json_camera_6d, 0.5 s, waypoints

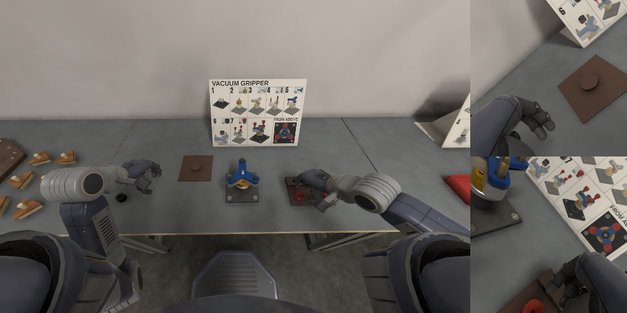R 244 128 565, 0 61 79, -39 -73 57, 27, tips 15 18 124, 15 76 126, 6 44 74, -10 40 66, -22 39 59. L -279 88 531, 1 60 80, -5 80 -60, 49, tips 15 -16 125, 24 -82 126, 6 -77 125, -10 -40 66, -21 -39 59. Base. Head 0 52. Camera 589, 0 -61 -79
{"right": {"position": [0.244, 0.128, 0.565], "rotation": [-0.920, 0.309, -0.240, -0.391, -0.726, 0.566], "gripper": 0.027, "thumb": [0.015, 0.018, 0.124], "index": [0.015, 0.076, 0.126], "middle": [0.006, 0.044, 0.074], "ring": [-0.010, 0.040, 0.066], "little": [-0.022, 0.039, 0.059]}, "left": {"position": [-0.279, 0.088, 0.531], "rotation": [0.999, 0.033, -0.039, -0.050, 0.796, -0.603], "gripper": 0.049, "thumb": [0.015, -0.016, 0.125], "index": [0.024, -0.082, 0.126], "middle": [0.006, -0.077, 0.125], "ring": [-0.010, -0.040, 0.066], "little": [-0.021, -0.039, 0.059]}, "base": [0.000, 0.000, 0.000], "head": [0.000, 0.908]}

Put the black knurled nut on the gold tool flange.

{"right": {"position": [0.244, 0.127, 0.566], "rotation": [-0.921, 0.309, -0.239, -0.391, -0.726, 0.566], "gripper": 0.027, "thumb": [0.015, 0.018, 0.124], "index": [0.015, 0.076, 0.126], "middle": [0.006, 0.044, 0.074], "ring": [-0.010, 0.040, 0.066], "little": [-0.021, 0.039, 0.059]}, "left": {"position": [-0.442, 0.136, 0.573], "rotation": [0.861, -0.399, 0.315, 0.508, 0.680, -0.529], "gripper": 0.047, "thumb": [0.015, -0.017, 0.124], "index": [0.023, -0.077, 0.126], "middle": [0.006, -0.078, 0.125], "ring": [-0.010, -0.040, 0.066], "little": [-0.021, -0.038, 0.059]}, "base": [0.000, 0.000, 0.000], "head": [0.000, 0.908]}
